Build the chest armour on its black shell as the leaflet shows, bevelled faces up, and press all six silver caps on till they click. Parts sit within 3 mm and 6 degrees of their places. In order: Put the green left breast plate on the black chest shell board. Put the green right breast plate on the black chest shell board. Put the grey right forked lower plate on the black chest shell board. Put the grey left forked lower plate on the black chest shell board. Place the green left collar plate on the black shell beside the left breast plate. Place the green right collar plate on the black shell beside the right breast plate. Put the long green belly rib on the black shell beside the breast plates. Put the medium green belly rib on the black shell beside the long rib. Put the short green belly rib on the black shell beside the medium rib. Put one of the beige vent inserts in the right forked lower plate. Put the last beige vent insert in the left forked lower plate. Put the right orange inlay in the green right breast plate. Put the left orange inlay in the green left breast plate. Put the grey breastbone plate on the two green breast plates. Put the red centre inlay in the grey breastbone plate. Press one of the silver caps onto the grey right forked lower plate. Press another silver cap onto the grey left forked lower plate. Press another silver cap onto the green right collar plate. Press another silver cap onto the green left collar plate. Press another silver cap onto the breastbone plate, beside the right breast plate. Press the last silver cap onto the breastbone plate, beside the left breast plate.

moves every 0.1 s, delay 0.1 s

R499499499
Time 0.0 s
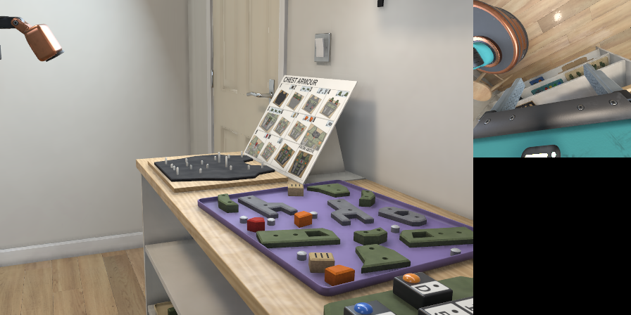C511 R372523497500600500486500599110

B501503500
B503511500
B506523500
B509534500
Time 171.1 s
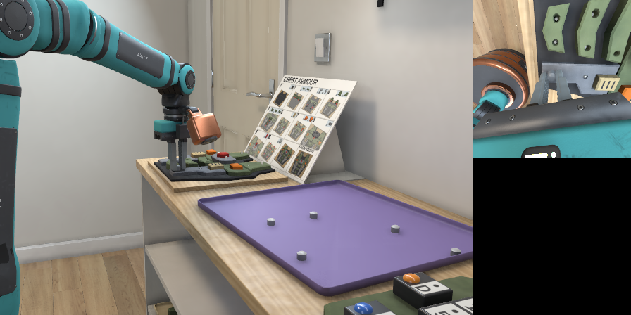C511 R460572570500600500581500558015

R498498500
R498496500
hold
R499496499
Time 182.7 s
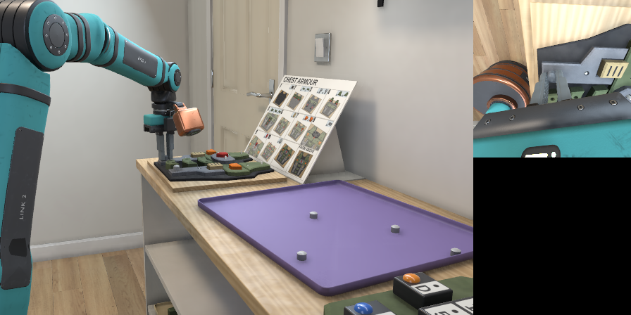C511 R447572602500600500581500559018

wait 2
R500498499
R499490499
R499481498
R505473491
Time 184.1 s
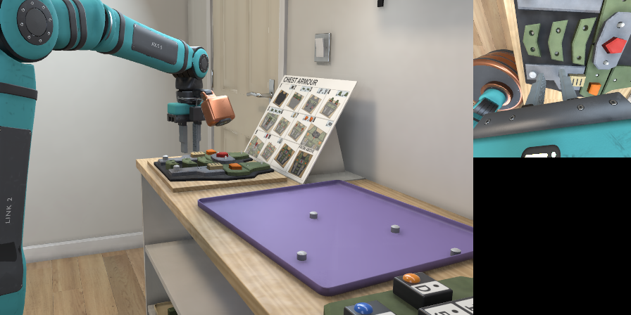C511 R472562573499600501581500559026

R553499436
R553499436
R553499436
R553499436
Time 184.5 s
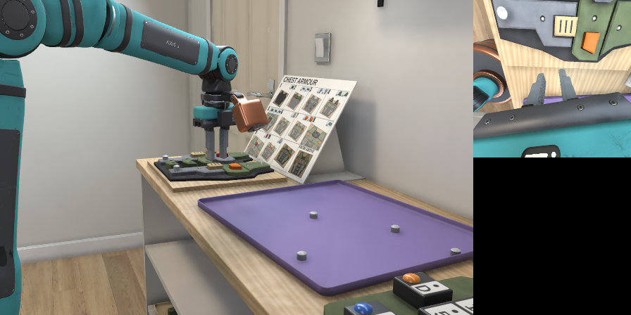C511 R491562551499600501581500559026

R553499436
R553499436
R553499436
R553499435
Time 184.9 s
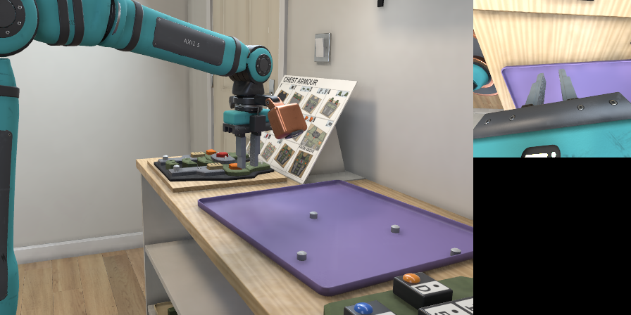C511 R510562529499600501581500559026

R553499436
R551501438
R548505442
R539513453
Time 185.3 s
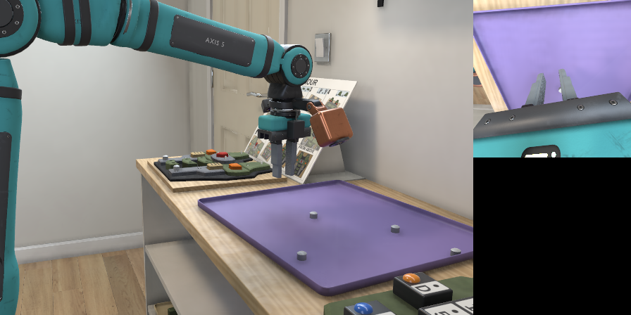C511 R528562507499600501581500559026

R529521465
R517523479
R508520490
R502512496
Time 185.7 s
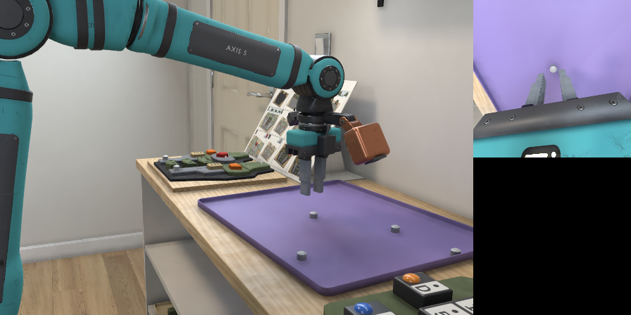C511 R538569496499600500581500559026

R500505499
hold
hold
R499504499500499500500
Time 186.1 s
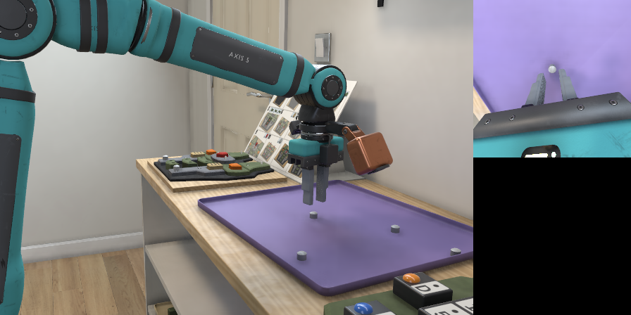C511 R538572495500600500581500559026

R498509498
R498514498
R499516498
R499515499
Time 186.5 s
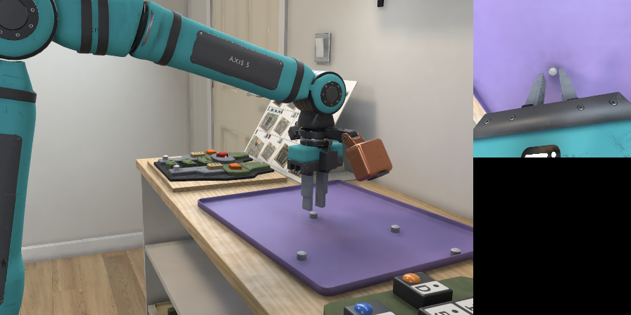C511 R538576495500600500580500559026

R500511499
R499506499
R499502499500500499481
hold
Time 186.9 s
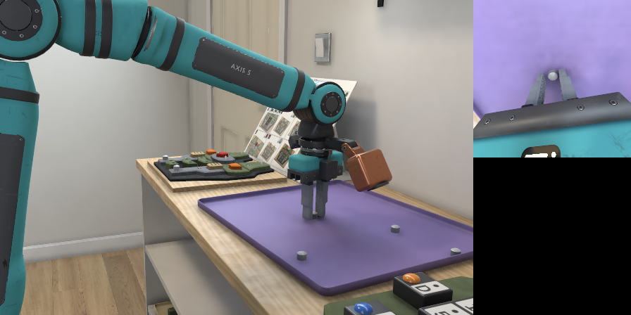C511 R538580495500600500580500559018

hold
hold
R500498499
R499491499
R499483500
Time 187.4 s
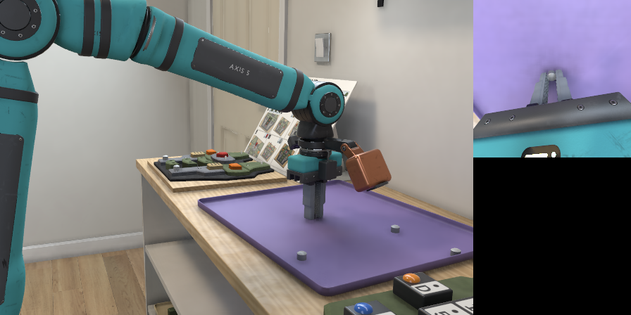C511 R538579495500600500580500559015

R498469502
R497460508
R493458525
R489463545
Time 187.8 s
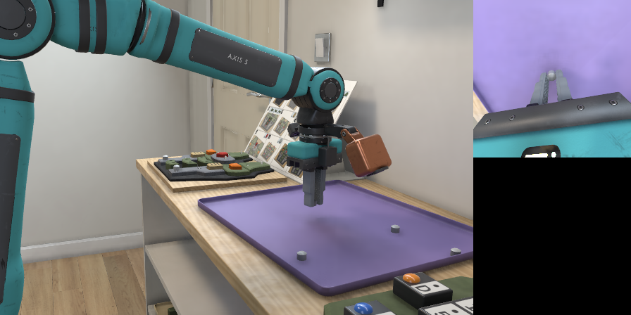C511 R538569496501600500581500559015

R485476561
R483487570
R482496573501500501500
R482498574
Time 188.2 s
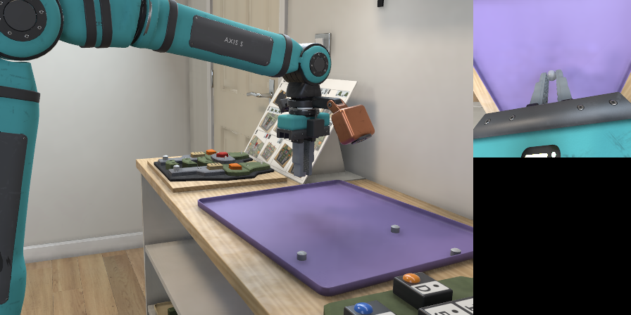C511 R533561518501600499580500559015

R482499574
R482499574501501500500
R481499574
R481499574
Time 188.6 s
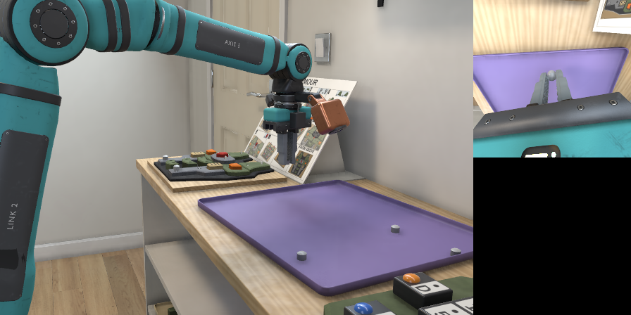C511 R527561544500600499581500559015

R481499573
R482500573
R483502568
R485504562
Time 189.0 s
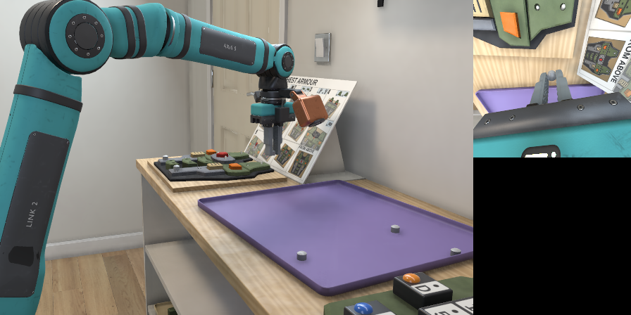C511 R520561570501600499581500559015

R488509549
R491514536
R494516520
R497513509
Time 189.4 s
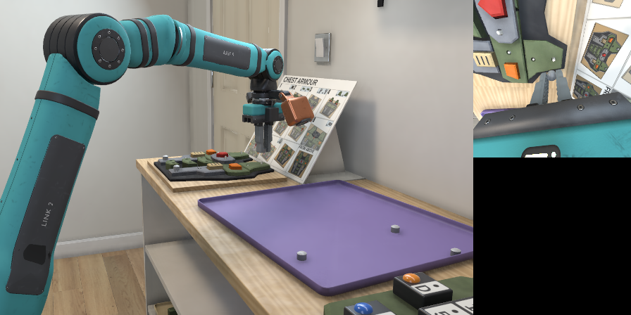C511 R517565587500600499581500559015

R498507501
R499503499
hold
hold
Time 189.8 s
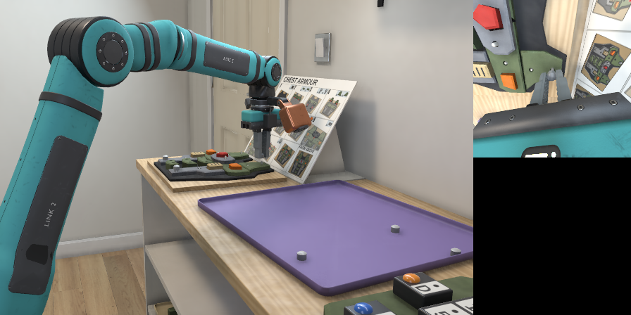C511 R516568588500600500581500559015

hold
hold
hold
hold
R499498498
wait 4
R499500500
R499502501
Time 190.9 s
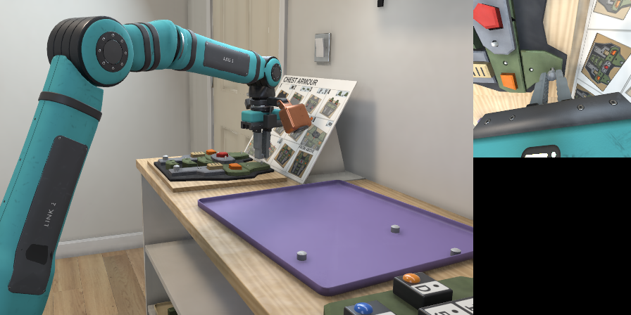C511 R516568588500600500581500559015

R499504501
R500505500
R500505499
R499505499
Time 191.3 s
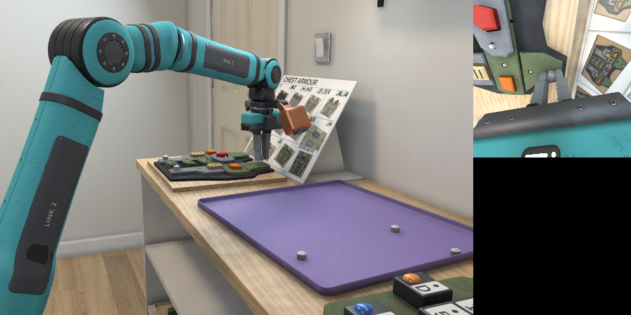C511 R516570589500600500581500559015

R499505499
R499505499
R498505499
R499506499
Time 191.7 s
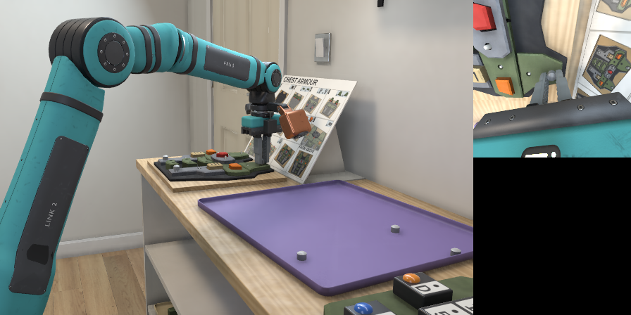C511 R516572589500600500581500559015

hold
R498505499
R498503499
R498501499
R498498499
R498496499
hold
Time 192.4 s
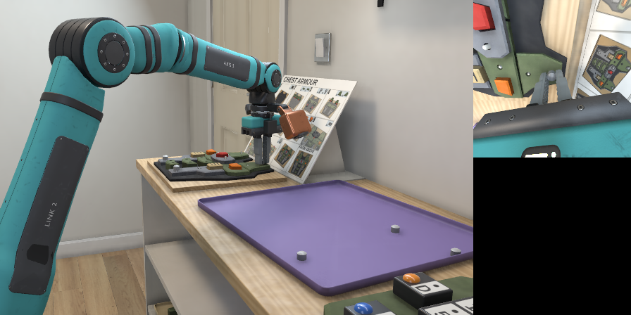C511 R516572589500600500581500559015

hold
R499498499
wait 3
R499498499500500500515
R499498499500500500511
hold
hold
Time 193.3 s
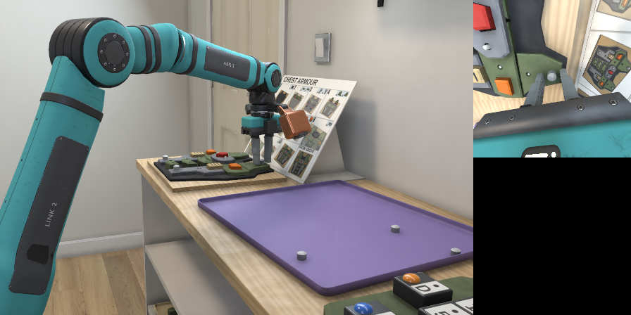C511 R516572589500600500581500559026

R499498499
R499490499
R499481498
R503473489
R510472477
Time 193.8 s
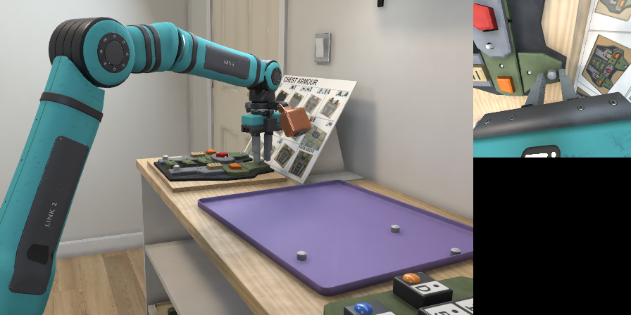C511 R516568588500600500581500559026

R520479458
R529487442
R534494430
R536497426
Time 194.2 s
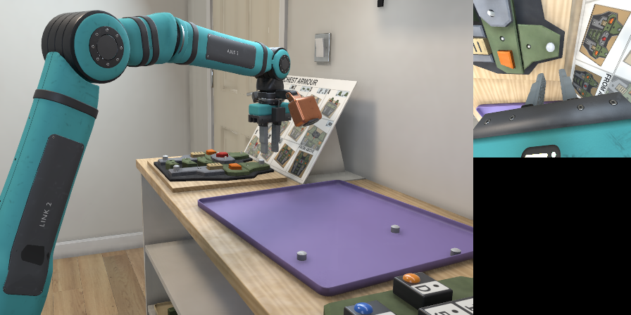C511 R524562573500600500581500559026

R536498425
R537499425
R537499425
R537499425
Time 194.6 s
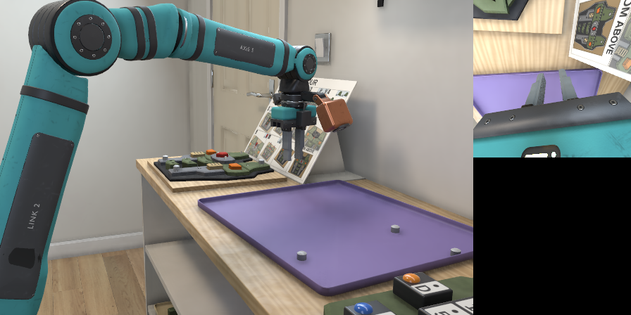C511 R537562548500600500581500559026

R537498425
R538499425
R538499425
R538498425
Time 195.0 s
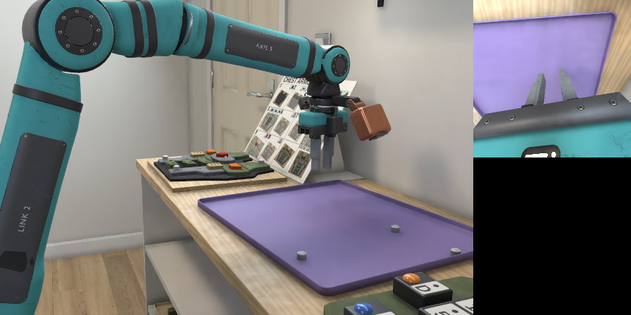C511 R551562522500600501581500559026

R537498424
R537499425
R535501428500499500500
R534505432
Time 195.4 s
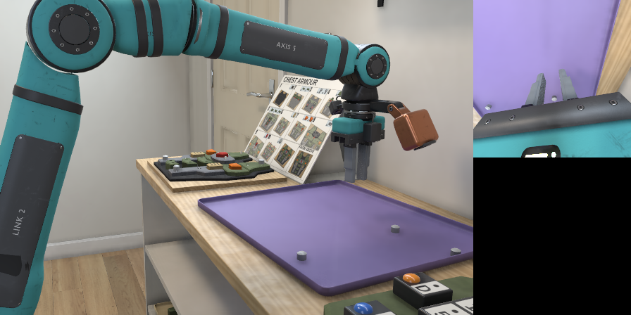C511 R564562496500600501581500559026

R528512444
R521520458499500499500
R511523476
R505520488
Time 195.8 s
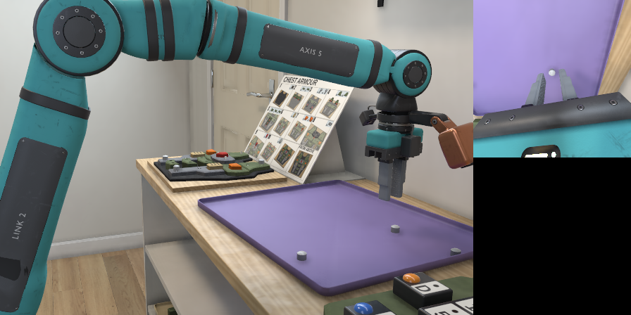C511 R573567477500600501581500559026

R501512496
R500505499
hold
hold
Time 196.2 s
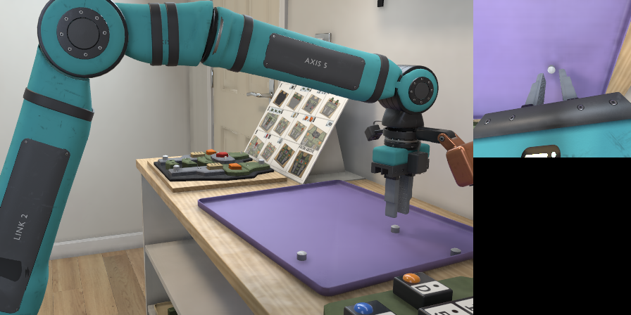C511 R574572475500600500581500559026

hold
hold
R499499500
R499499501
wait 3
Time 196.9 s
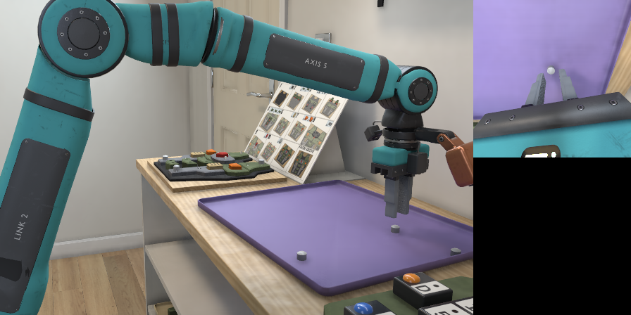C511 R574572476500600500581500559026

R499500497
R498501496
R498505495
R497508496
R498513498
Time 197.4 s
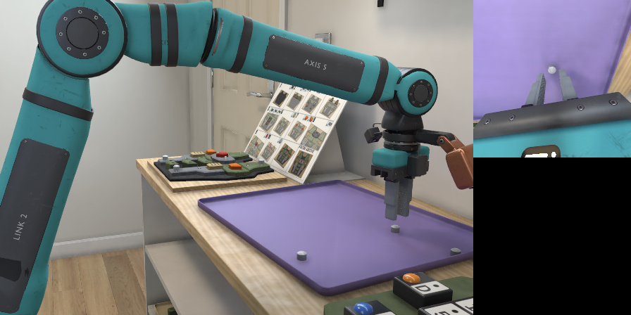C511 R574574474500600500581500559026

R499515499
R500514500
R499510499
R499505499
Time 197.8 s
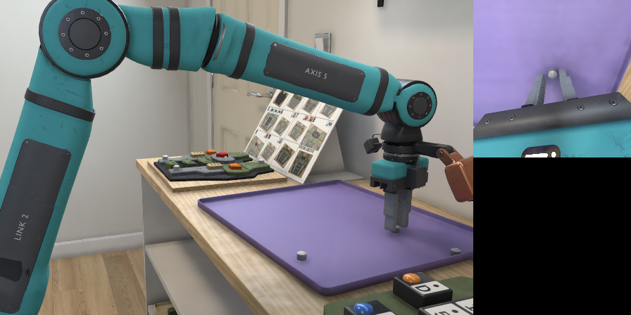C511 R574579474500600500581500559026

R499502499500500500481
hold
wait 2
R499498500
R499491500
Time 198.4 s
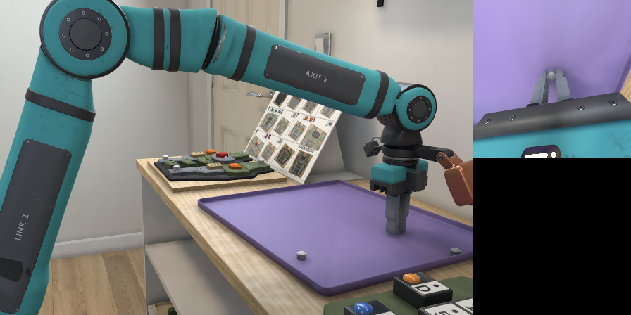C511 R574579474500600500581500559015

R499481501
R497465504
R493455512
R484456531
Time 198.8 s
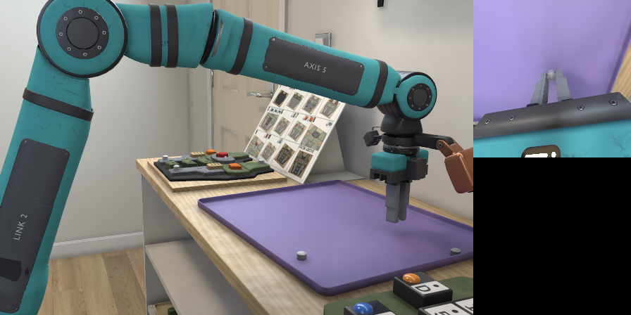C511 R573570476500600500581500559015

R475466550
R468480565
R465490572
R464496574
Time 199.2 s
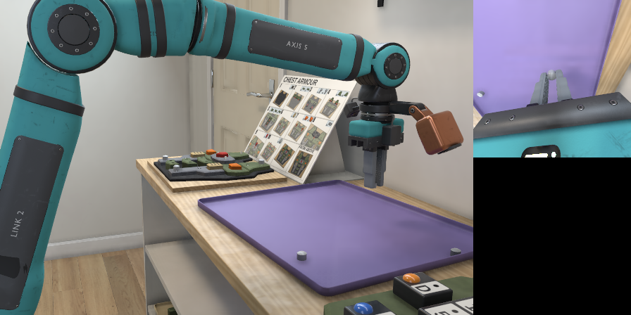C511 R563561496500600500581500559015

R464499574
R463499574
R463499574
R463499574
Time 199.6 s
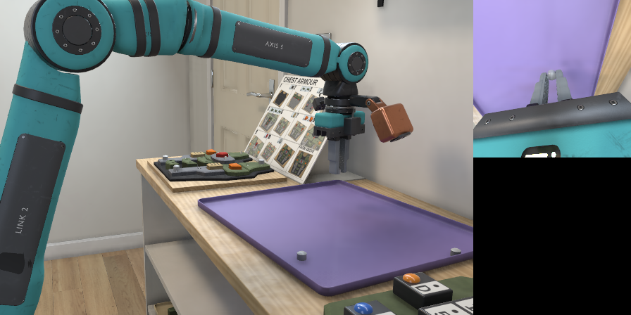C511 R551561522500600499581500559015

R464499574
R464499574501501501500
R464499574
R464499574
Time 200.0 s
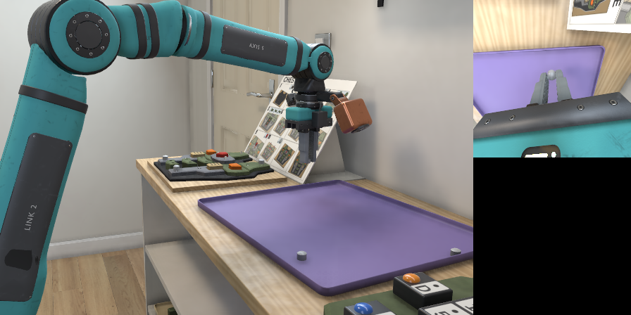C511 R538561549500600500581500558015

R463499574
R464499575
R464499575501500500500
R464500575
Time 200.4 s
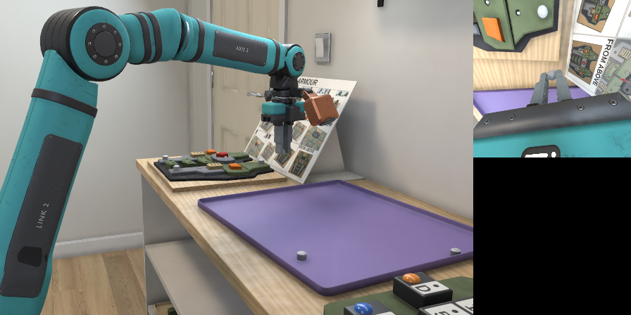C511 R526561575500600500581500558015

R463499574
R464499574
R464500573
R466501570
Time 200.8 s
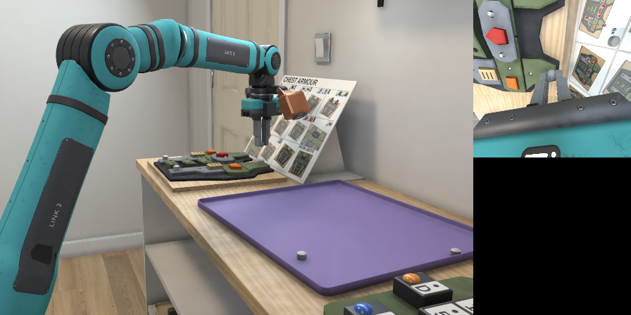C511 R513561601500600500581500558015

R468503565
R474508554
R479513541
R488516524
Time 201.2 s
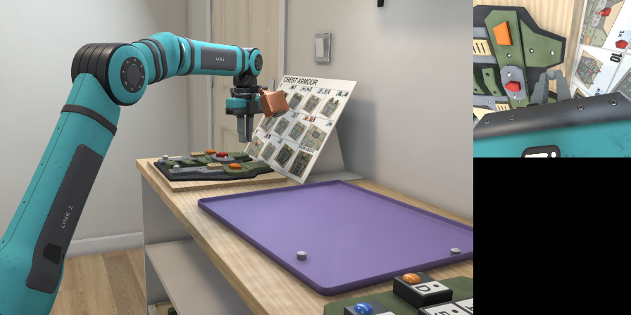C511 R504564622500600500581500558015

R494514510
R498509502
hold
hold
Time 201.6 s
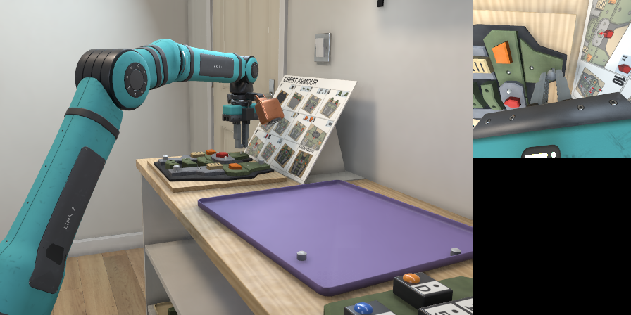C511 R502568625500600500581500558015

hold
hold
hold
R499498498
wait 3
R500498499
R500500500
R500502500
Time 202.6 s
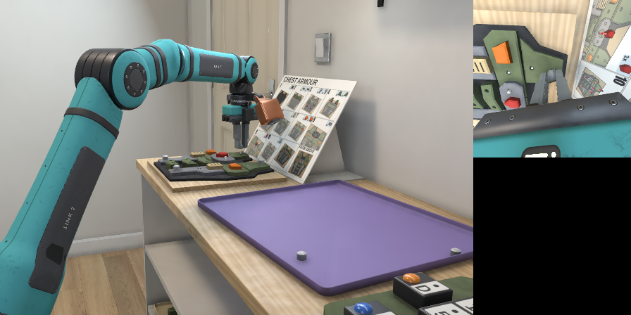C511 R502568625500600500581500558015

R500504500
R500504500
R500505499
R499505499
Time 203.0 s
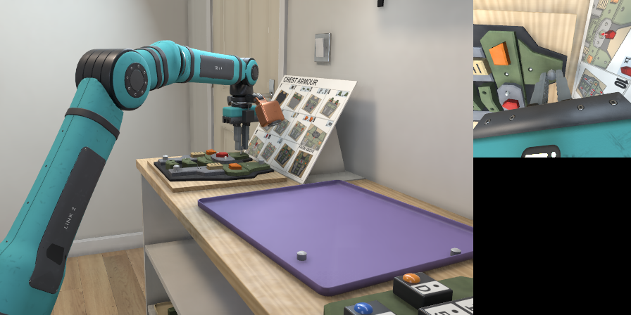C511 R503570625500600500581500558015

R499505499
R498505499
R498505499
R498506499
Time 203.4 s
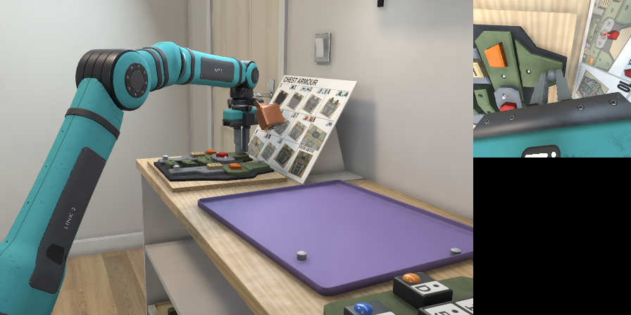C511 R503572625500600501581500558015

R499507499
hold
R498504499
R498501499
R498499499
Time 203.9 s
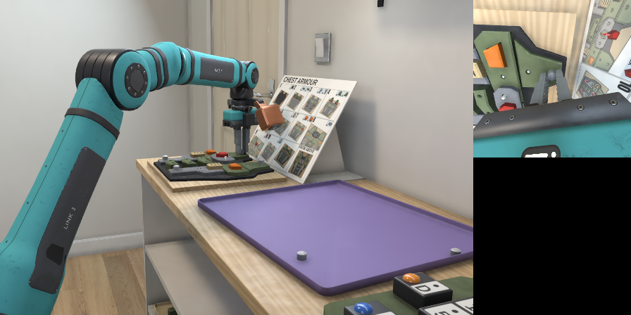C511 R503572625500600501581499558015

R498497499
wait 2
R498496499500500500514
R498496499500500500512
hold
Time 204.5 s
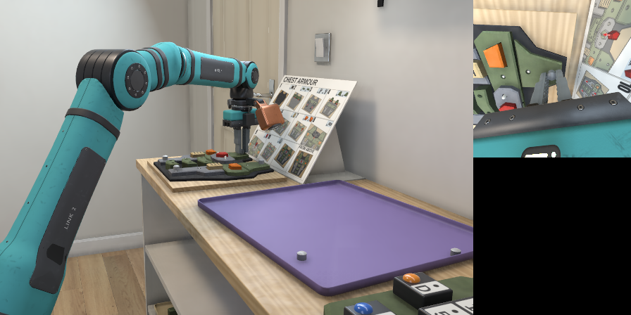C511 R502571625500600500581500558029

hold
R499498499
R499490499
R499482496
R501474486
